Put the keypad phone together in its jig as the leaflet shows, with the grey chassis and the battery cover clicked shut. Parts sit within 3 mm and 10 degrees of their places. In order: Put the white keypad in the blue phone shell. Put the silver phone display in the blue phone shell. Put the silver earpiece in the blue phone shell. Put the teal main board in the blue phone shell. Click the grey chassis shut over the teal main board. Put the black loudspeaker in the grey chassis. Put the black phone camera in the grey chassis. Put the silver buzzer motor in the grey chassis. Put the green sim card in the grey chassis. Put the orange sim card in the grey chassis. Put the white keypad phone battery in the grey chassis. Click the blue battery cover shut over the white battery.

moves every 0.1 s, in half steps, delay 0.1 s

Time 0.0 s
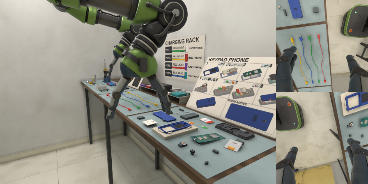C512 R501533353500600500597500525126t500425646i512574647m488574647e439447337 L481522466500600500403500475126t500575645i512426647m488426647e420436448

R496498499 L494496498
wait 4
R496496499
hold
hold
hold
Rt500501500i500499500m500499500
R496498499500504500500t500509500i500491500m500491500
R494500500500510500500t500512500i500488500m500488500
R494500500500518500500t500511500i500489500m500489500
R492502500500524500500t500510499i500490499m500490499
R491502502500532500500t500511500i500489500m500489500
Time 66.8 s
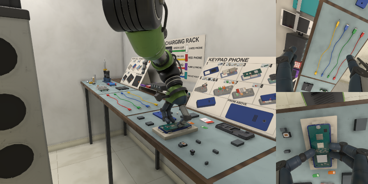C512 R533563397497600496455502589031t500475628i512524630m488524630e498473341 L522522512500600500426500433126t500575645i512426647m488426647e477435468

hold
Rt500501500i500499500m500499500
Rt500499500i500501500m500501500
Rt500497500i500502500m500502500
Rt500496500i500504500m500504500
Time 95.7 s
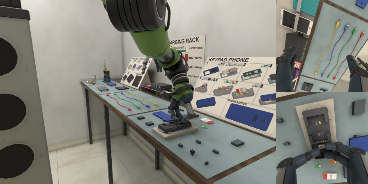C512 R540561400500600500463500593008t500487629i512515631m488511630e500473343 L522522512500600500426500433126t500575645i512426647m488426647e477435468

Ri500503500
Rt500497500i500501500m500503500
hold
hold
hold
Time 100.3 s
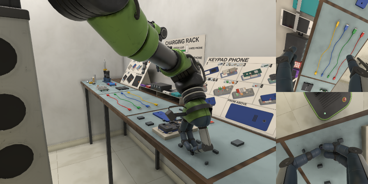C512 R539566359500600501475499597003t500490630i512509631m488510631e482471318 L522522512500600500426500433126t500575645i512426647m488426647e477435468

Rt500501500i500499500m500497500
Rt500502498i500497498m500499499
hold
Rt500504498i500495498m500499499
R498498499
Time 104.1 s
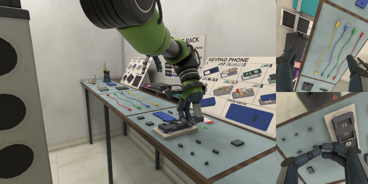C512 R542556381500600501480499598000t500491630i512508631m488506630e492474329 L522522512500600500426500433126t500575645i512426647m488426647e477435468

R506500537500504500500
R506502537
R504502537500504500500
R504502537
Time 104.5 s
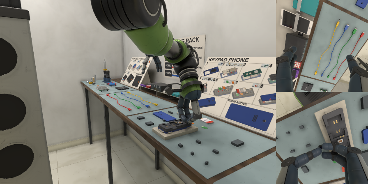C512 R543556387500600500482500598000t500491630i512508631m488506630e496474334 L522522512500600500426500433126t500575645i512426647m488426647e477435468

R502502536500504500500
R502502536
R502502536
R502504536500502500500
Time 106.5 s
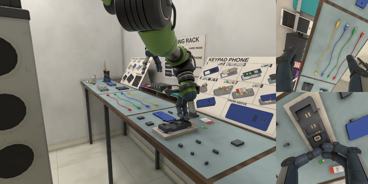C512 R545560402500600501486499599000t500492630i512509632m488506630e504472348 L522522512500600500426500433126t500575645i512426647m488426647e477435468

R498502499504498493500
R498504499504498493500
R498502499504498493500
R499502498
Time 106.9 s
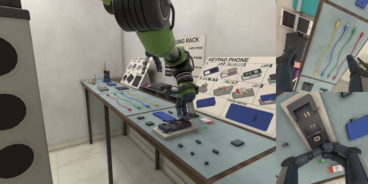C512 R545561402504600503485498599000t500492630i512509632m488506630e503473347 L522522512500600500426500433126t500575645i512426647m488426647e477435468

R498502499i500495497
R500502500501500498500
hold
hold
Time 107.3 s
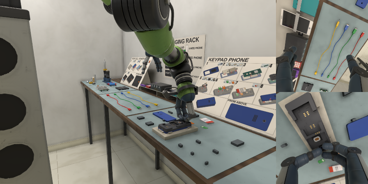C512 R545561402506600503485498599000t500492630i512509632m488506630e502473346 L522522512500600500426500433126t500575645i512426647m488426647e477435468

R499498498
hold
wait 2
Rt500502499i500496498
Rt500501500i500499500
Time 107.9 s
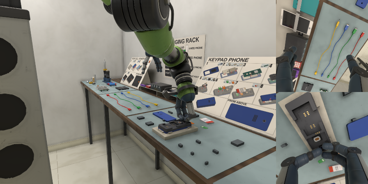C512 R545561402506600503485498599000t500492630i512509632m488506630e502473346 L522522512500600500426500433126t500575645i512426647m488426647e477435468

Rt500499500i500501500m500501500
Rt500498500i500503500m500503500
Rt500496500i500504500m500504500
Rt500493500i500506499m500508500
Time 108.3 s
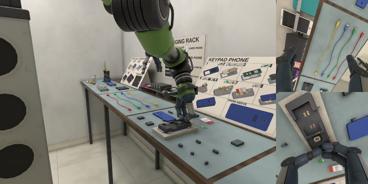C512 R545561402506600503485498599000t500491630i512510632m488506630e502473346 L522522512500600500426500433126t500575645i512426647m488426647e477435468

Ri500504499m500507501
hold
hold
hold
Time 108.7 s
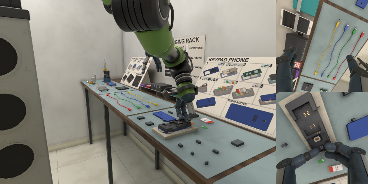C512 R545561402506600503485498599013t500484630i512515631m488513630e502473346 L522522512500600500426500433126t500575645i512426647m488426647e477435468

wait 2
R499490502499500502500
R498482506498500506500 L497494497
R497472518496502507500
R497468530496506507500 L497492497499500502500
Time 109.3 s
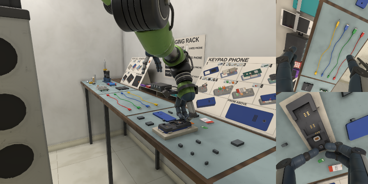C512 R545561402505600503485498599014t500484630i512515631m488514631e502473346 L522522512500600500426500433126t500575645i512426647m488426647e476435468

R498470551496510507500 L497490497
R498474566498512506500 L499488498497500503500
R497480576499514504500 L499488496497500503500
R498482579499516502500 L499486496497500503500
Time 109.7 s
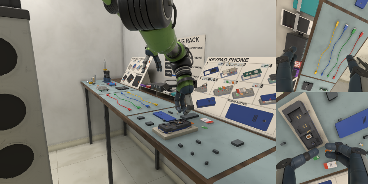C512 R545555410501600501489499599014t500484630i512515631m488514631e506471354 L522521512499600499426499433126t500575645i512426647m488426647e477434468

R498482580500518500500 L497484495497500503500
R498480579500520500500 L495482496497500503500
R498478579500522500500 L495482496497500503500
R499474577500524500500 L495480494497500503500e526444524
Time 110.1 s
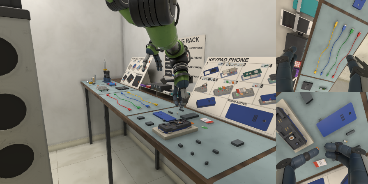C512 R544553423500600500499500600014t500484630i512515631m488514631e510467366 L522519512497600497426496433126t500575645i512426647m488426647e479430470

R499472575502524501500 L495480494497500503500e525446522
R501468569502524501500 L494480492497500503500
R502470559502522501500 L494482492497500503500
R501472546500518500500 L494484492497500503500
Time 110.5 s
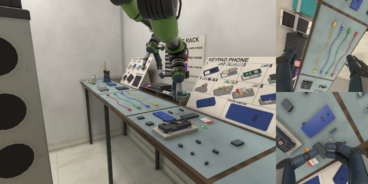C512 R545549436501600500513500599014t500484630i512515631m488514631e515459379 L522517513495600495426493433126t500575645i512426647m488426647e482423473

R501478532500514500500 L494484492
R501484519 L494486492
R502490509
R501492504502502501500 L494492492
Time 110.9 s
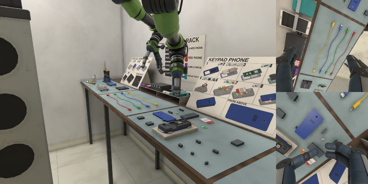C512 R545545443501600500522500598014t500484630i512515631m488514631e518454387 L522515512493600494426491433126t500575645i512426647m488426647e483422473

hold
hold
L494494492500500500500
hold
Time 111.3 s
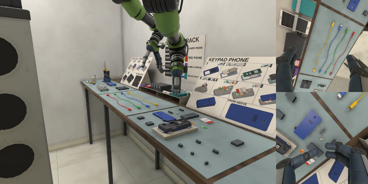C512 R545544444500600501523499597014t500484630i512515631m488514631e518453387 L522515512493600494426491433126t500575645i512426647m488426647e483421474

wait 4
R499498496 L496494493500500500500
hold
hold
R499498496 L494494492
hold
hold
L493496494500500500500
R499502498e505502506 L495500494e502504501
R499514498e504514507 L495512494e502516501
R499532498e504530507 L496530493e502534501
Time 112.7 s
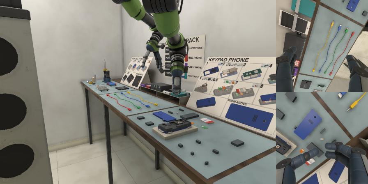C512 R545545444500600501522499597014t500484630i512515631m488514631e518454387 L522515512493600493426490433126t500575645i512426647m488426647e483421474

R499550496e505538512 L496548493e499552498
R499562496e506542514 L495560494e497562497
R499564498e506544514 L495562494e497564497
R499562498e505548510 L495560494e498562499
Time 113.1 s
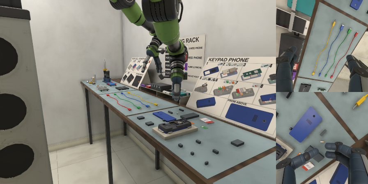C512 R545553443500600500522500597014t500484630i512515631m488514631e518460387 L522523512493600494426490433126t500575645i512426647m488426647e483428473

R499558498e504552507 L497556495e500560500
R499552496e503556503 L497550495e500558500
R499540496e501558498 L497538495e503548503
R499524496e501538498 L495522494e503530503
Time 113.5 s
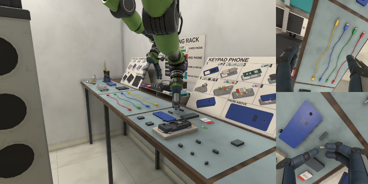C512 R545563444500600500522499597014t500484630i512515631m488514631e518470388 L522533512493600494426491433126t500575645i512426647m488426647e483439473

Re501518502
Le500504500
hold
hold
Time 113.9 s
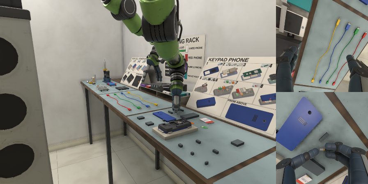C512 R545566443500600501522499597014t500484630i512515631m488514631e518475387 L522535512493599493426490433126t500575645i512426647m488426647e483441474

hold
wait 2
R499500498
R499502498
hold
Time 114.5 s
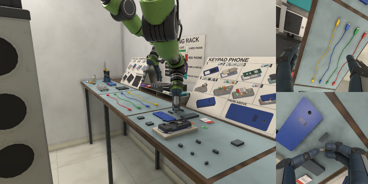C512 R545566443500600501522499597014t500484630i512515631m488514631e518475387 L522535512493599493426490433126t500575645i512426647m488426647e483442474

R499504498
R499504498
R501506498
R501504498
